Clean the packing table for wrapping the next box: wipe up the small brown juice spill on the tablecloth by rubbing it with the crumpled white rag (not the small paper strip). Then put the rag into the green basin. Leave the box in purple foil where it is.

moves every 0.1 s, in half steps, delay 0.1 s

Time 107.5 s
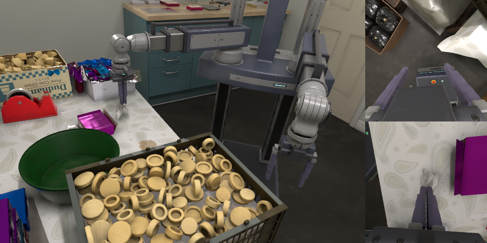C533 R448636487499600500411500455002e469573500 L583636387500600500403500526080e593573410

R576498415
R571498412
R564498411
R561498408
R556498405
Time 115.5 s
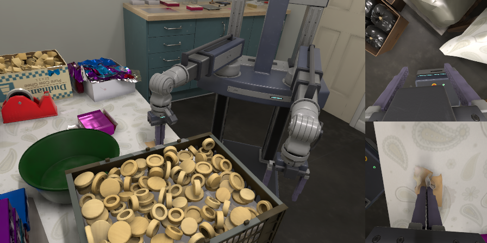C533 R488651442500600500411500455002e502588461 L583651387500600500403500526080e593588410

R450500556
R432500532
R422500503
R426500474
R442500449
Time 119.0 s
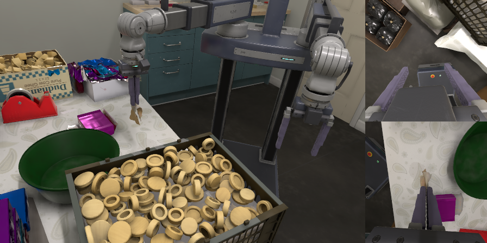C533 R467606437500600500411500455002e483544456 L583606387500600500403500526080e593544410

hold
hold
hold
hold
hold
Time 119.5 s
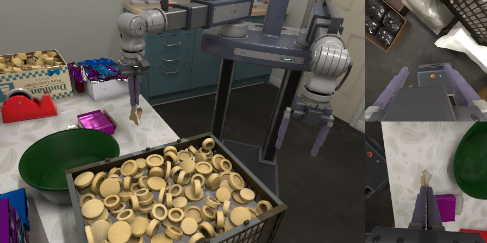C533 R467607437500600500411500455002e483544456 L583607387500600500403500526080e592544410

hold
hold
R500498500
hold
hold
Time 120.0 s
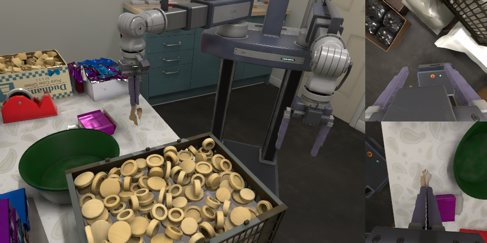C533 R467607437500600500411500455002e483544456 L583607387500600500403500526080e592544410

hold
hold
hold
hold
hold
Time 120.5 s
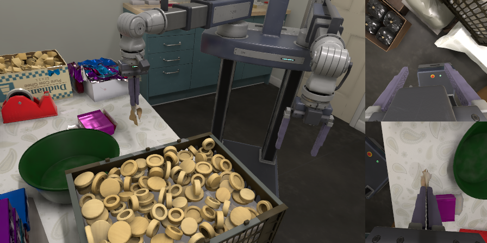C533 R467607437500600500411500455002e483544456 L583607387500600500403500526080e592544410

hold
hold
hold
hold
hold
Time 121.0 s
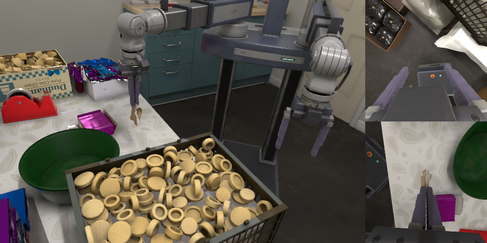C533 R467607437500600500411500455002e483544456 L583607387500600500403500526080e592544410

hold
hold
R498498499
R486498484
R462498459
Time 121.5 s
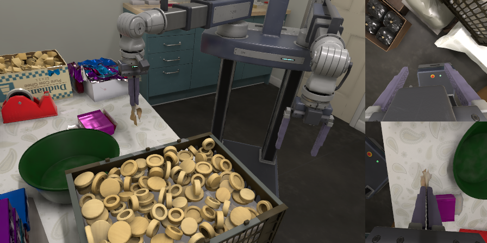C533 R466606436500600500411500455002e483544456 L583607387500600500403500526080e592544410

R434498432
R411498410
R396498395
R391498392
R397498398
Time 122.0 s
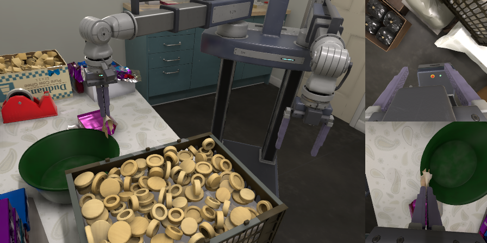C533 R445607415500600500411500455002e464544437 L583607387500600500403500526080e592544410

R410498414
R433496438
R463496465
R487496487
hold
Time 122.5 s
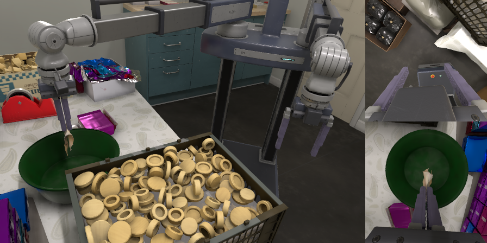C533 R427607397500600500411501455002e443544416 L583607387500600500403500526080e592544410

hold
hold
hold
hold
hold
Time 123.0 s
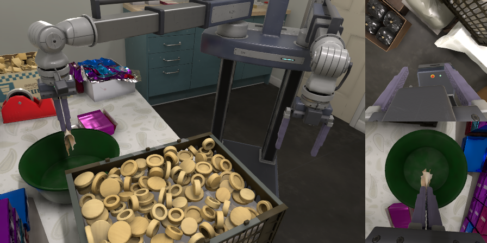C533 R427607397500600500411500455002e443544416 L583607387500600500403500526080e593544410

R502498501 L502498501
R502504501e500506500 L502504501e500506500
R502514501e500518500 L502516501e500518500
R502528501e500532500 L502530501e500532500
R502540501e500540500 L502542501e500540500
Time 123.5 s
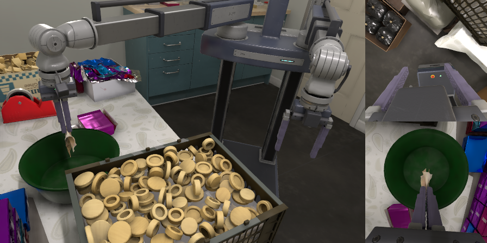C533 R427609397500600500411500455002e443545416 L583609387500600500403500526080e593545410

R502550501e500544500 L502550501e500544500
R502556501e498546499 L502556501e500546500
R502554501e498544499 L502556501e500544500
R500554500e498544499 L502554501e500544500
R500554500e498544499 L500556500e501544498
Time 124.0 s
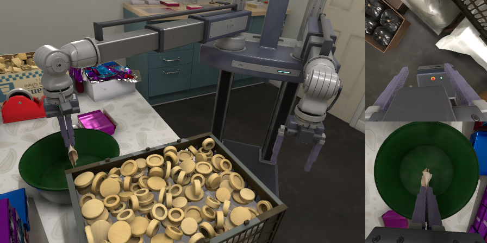C533 R427621397500600500411500455002e443557416 L583621387500600500403500526080e593557410

R502556501e500544500 L500558500e501544498
R502554501e500544500 L502554501e500544500
R502554501e500544500 L502556501e500544500
R502554501e500544500 L502554501e500544500
R502556501e500544500 L502556501e500544500
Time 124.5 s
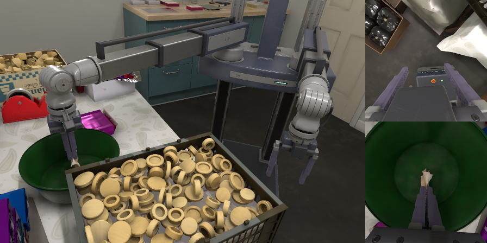C533 R427634397500600500411500455002e443570416 L583634387500600500403500526080e593570410

R500554500e498544499 L502554501e500544500
R500550500e498544499 L500552500e500544500
R502542501e500544500 L500544500e500544500
R502528501e500532500 L502530501e500532500
R502510501
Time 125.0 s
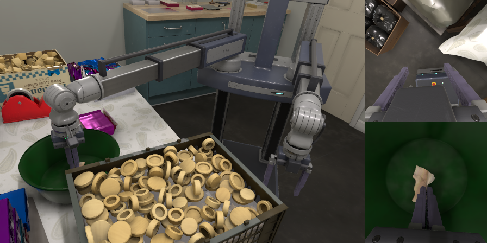C533 R427646397500600500411500455002e443582416 L583646387500600500403500526080e592582410

hold
hold
hold
hold
R502496501500500500540
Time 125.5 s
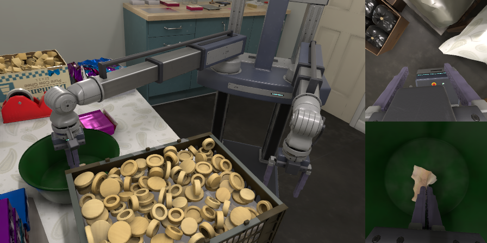C533 R427647397500600500411500455002e443584416 L583647387500600500403500526080e593584410

R502496501500500500540
R500496500500500500540
R500498500500500500540
R502498501500500500540
R502498501500500500540
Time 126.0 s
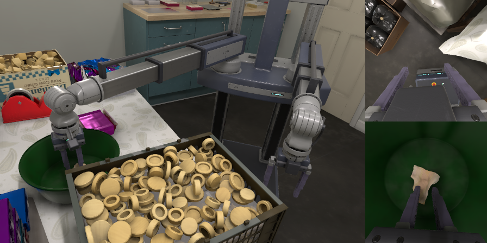C533 R427647397500600500411500455030e443584416 L583647387500600500403500526080e593584410

R502498501500500500538
hold
hold
hold
hold
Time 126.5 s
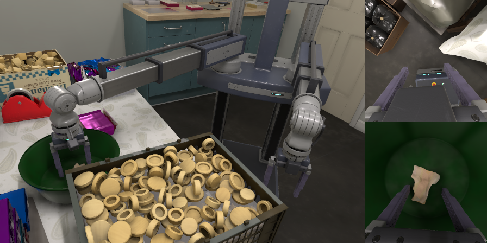C533 R427647397500600500411500455072e443584416 L583647387500600500403500526080e593584410

hold
hold
hold
R500494500 L500494500
R500484500e500488500 L500486500e500488500
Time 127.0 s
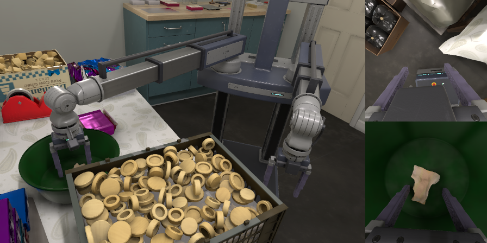C533 R427647397500600500411500455072e443584416 L583647387500600500403500526080e593584410

R502470501e500474500 L502472501e500474500
R502456501e502462501 L502456501e502462501
R502444501e500456500 L502446501e500456500
R502438501e500454500 L502440501e500454500
R502438501e500456500 L502440501e500456500
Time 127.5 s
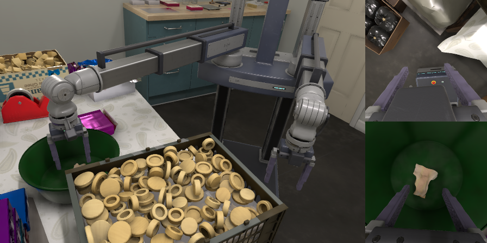C533 R427638397500600500411500455072e443576416 L583638387500600500403500526080e593576410

R500438500e500456500 L502440501e500456500
R500438500e500456500 L500438500e500456500
R502438501e502456501 L500440500e500456500
R502440501e502456501 L502440501e500456500
R502440501e502456501 L502440501e502456501
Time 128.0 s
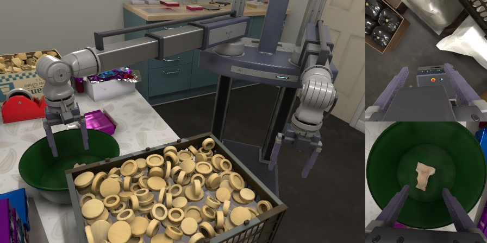C533 R427625397500600500411500455072e443564416 L583625387500600500403500526080e592564410

R502440501e500456500 L502442501e500456500
R502448501e500456500 L502448501e500456500
R502460501e500462500 L502460501e500462500
hold
R500494500
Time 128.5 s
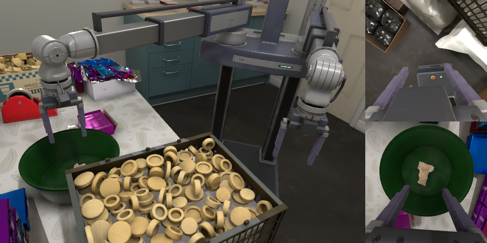C533 R427614397500600500411500455072e443552416 L583614387500600500403500526080e593552410

hold
hold
hold
hold
hold
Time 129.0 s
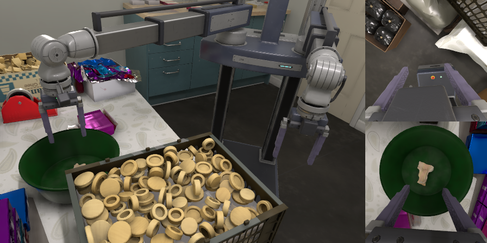C533 R427614397500600500411500455072e443551416 L583614387500600500403500526080e593551410

hold
hold
hold
hold
hold
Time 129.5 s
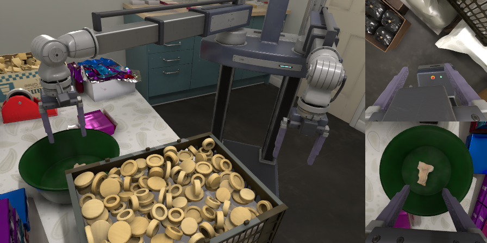C533 R427614397500600500411500455072e443551416 L583614387500600500403500526080e593551410

hold
hold
hold
hold
hold
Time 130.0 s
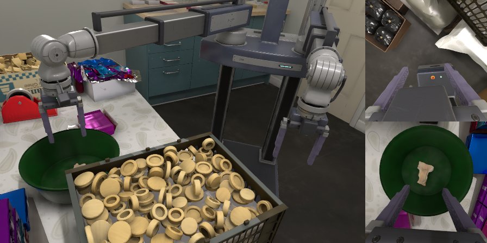C533 R427614397500600500411500455072e443551416 L583614387500600500403500526080e593551410

done
